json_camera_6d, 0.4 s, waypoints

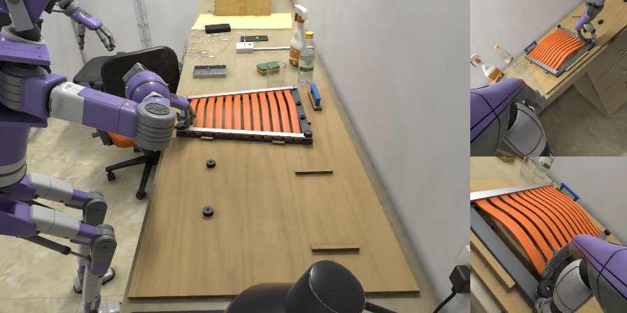R -189 -110 1232, 3 79 61, 95 -21 23, 30, tips 14 25 124, 24 69 125, 6 70 125, -10 41 64. L -538 -421 1393, 3 79 61, -99 -6 13, 96, tips 15 12 123, 21 -106 124, 4 -106 125, -13 -107 122. Base. Camera 1479, -3 -79 -61
{"right": {"position": [-0.189, -0.110, 1.232], "rotation": [-0.309, -0.574, 0.758, 0.951, -0.209, 0.230], "gripper": 0.030, "thumb": [0.014, 0.025, 0.124], "index": [0.024, 0.069, 0.125], "middle": [0.006, 0.070, 0.125], "ring": [-0.010, 0.041, 0.064]}, "left": {"position": [-0.538, -0.421, 1.393], "rotation": [-0.139, 0.609, -0.781, -0.990, -0.065, 0.126], "gripper": 0.096, "thumb": [0.015, 0.012, 0.123], "index": [0.021, -0.106, 0.124], "middle": [0.004, -0.106, 0.125], "ring": [-0.013, -0.107, 0.122]}, "base": [0.000, 0.000, 0.000]}

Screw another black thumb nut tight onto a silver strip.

{"right": {"position": [-0.189, -0.117, 1.227], "rotation": [-0.310, -0.574, 0.758, 0.950, -0.208, 0.230], "gripper": 0.034, "thumb": [0.015, 0.022, 0.125], "index": [0.024, 0.072, 0.125], "middle": [0.006, 0.071, 0.125], "ring": [-0.010, 0.041, 0.066]}, "left": {"position": [-0.538, -0.421, 1.393], "rotation": [-0.139, 0.609, -0.781, -0.990, -0.065, 0.126], "gripper": 0.096, "thumb": [0.015, 0.012, 0.123], "index": [0.021, -0.106, 0.124], "middle": [0.004, -0.106, 0.125], "ring": [-0.013, -0.107, 0.122]}, "base": [0.000, 0.000, 0.000]}
